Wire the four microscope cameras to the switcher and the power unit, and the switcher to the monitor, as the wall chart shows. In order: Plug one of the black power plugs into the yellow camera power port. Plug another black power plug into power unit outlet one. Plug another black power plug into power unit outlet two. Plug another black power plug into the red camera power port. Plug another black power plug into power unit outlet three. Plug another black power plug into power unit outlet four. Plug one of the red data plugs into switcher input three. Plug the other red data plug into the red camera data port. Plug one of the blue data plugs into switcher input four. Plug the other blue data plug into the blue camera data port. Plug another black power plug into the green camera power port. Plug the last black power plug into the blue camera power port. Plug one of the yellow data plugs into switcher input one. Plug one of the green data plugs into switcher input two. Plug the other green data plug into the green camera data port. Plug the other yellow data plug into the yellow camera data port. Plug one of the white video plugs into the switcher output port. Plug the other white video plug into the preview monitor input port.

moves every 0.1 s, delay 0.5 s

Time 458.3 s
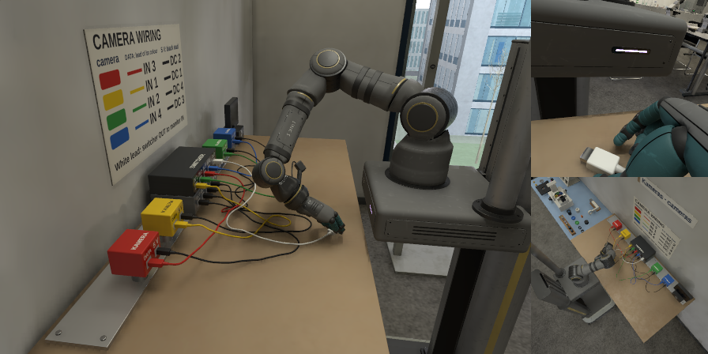C524 R544620441540583540569501427022t513515604i512563605m505536562e540533488

Rt500505500i500496500
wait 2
Rt499504500i500496500
hold
Rt499503500i500496500
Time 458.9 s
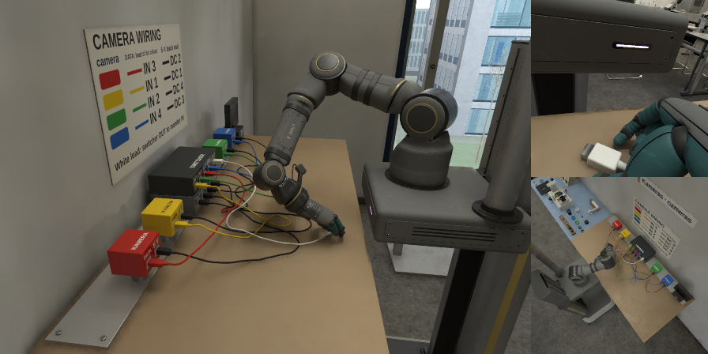C524 R544621441540583539568501427022t513515604i512563605m505536562e540534488

Rt499503500i500496500
Rt499503500i500496500
Rt499504500i500496500
Ri500496500
Rt499500500i501500500
Rt500508498i501492498m500500499
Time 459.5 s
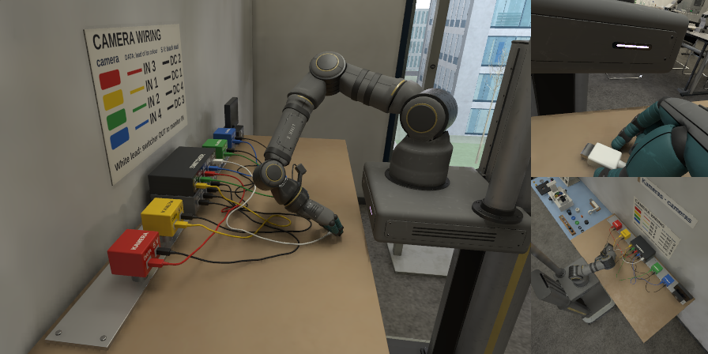C524 R544621441540583539568501427013t513521604i513556605m505536562e540534488

Rt501516495i503484494m500500497
Rt502522492i504479491
Rt501515495i502486495m500500497
Rt500508498i497492497m500500497
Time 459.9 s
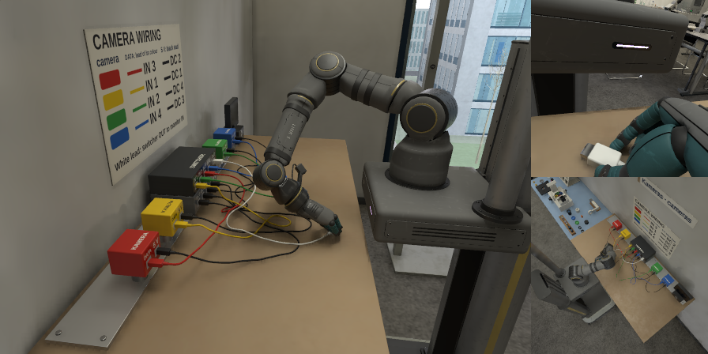C524 R544621441540583539568501427009t513523605i513554606m505536562e540534488

Rt503509498i492491497
Rt503511497i498488496m500500497
Rt503508498i500491497
Rm500500498
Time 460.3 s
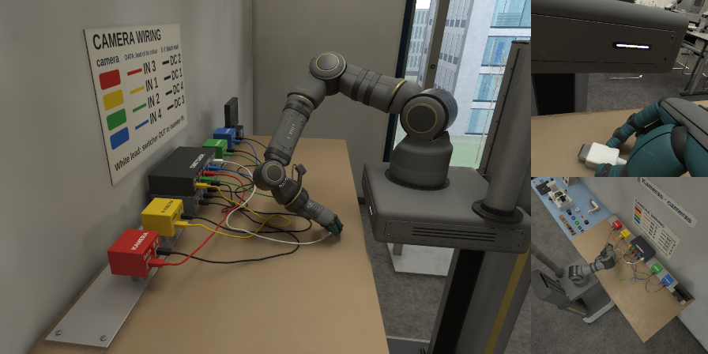C524 R544621441540583539568501427005t512526604i523550605m505536559e540534488

R500498501m500500498
R499493502t500509498i501492498
R497487506500498500500
R495482514500493500500m500501499
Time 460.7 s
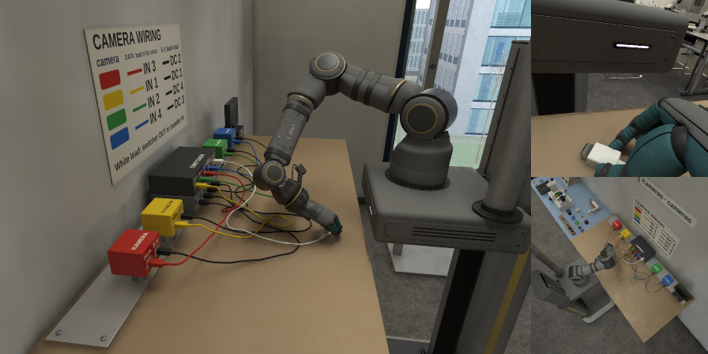C524 R544621441540583539568501427007t514525604i513552605m505537556e540534488

R493479523500488500500
R491479531501483500500
R491481536501480500500t500510497i502489496
R491484539501479500500t500512496i502487495
